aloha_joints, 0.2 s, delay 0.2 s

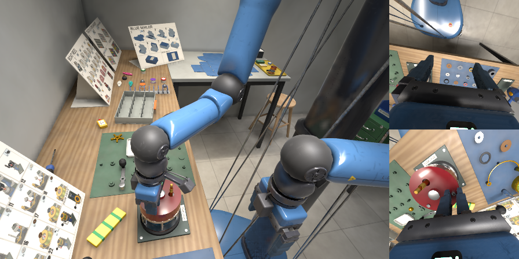R joints -42 13 83 0 -96 62, 403 73 132, 0 -1 -100, 34 94 0, 16. L joints -10 -47 141 0 -94 10, 159 202 192, 0 0 -100, 0 100 0, 94. Torso joints 845. Base. Camera 407 399 645, -22 -76 -61, -97 21 9
[-0.175, -0.817, 2.456, 0.000, -1.639, 0.175, 1.00, -0.731, 0.218, 1.454, -0.004, -1.676, 1.078, 0.17, 0.845, 0.000, 0.000, 0.000]

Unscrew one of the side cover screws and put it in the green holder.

[-0.175, -0.817, 2.456, 0.000, -1.639, 0.175, 1.00, -0.730, 0.215, 1.458, -0.002, -1.670, 1.929, 0.17, 0.845, 0.000, 0.000, 0.000]
